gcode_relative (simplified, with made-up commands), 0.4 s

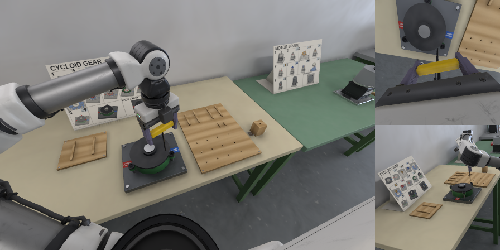R 567 -60 181, 0 0 -100, 40 -92 0, 84. Base. Camera 246 -27 535, 66 -24 -72, -34 -94 0

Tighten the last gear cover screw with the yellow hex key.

G91 G1 X0.1 Y-21.9 Z-7.0 A0.1 B0.1 C30.4 S74.2
